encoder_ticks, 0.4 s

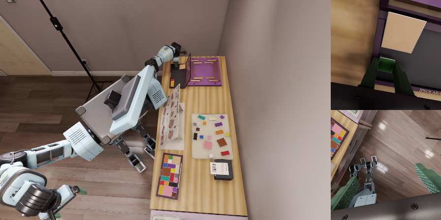R joints 25 134 31 89 138 -111 21, 358 -398 530, 0 0 -100, 0 -100 0, 110. L joints -42 33 88 54 70 -87 -49, -219 764 31, 0 0 -100, 68 -74 0, 28. Torso joints 412. Base. Camera 690 -109 1310, -41 30 -86, 69 72 -7
2334,3572,2397,3060,3613,781,2292,110,1570,2425,3045,2662,2841,1057,1485,28,412,0,0,2048

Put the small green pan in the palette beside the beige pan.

2333,3572,2397,3060,3613,781,2292,110,1575,2432,3040,2649,2839,1062,1481,24,412,0,0,2048
